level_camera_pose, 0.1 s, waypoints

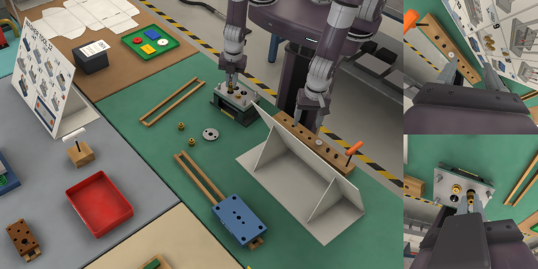R 113 987 1162, 0 100 0, -97 0 25, 15. L 347 940 914, 0 100 0, -100 0 9, 60. Base. Camera 1974, 0 74 67, 100 0 0
R528747541500600500403500525015 L587735479500600500400500509060 B500500500

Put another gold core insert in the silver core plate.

R528747540500600500403500525000 B501500500
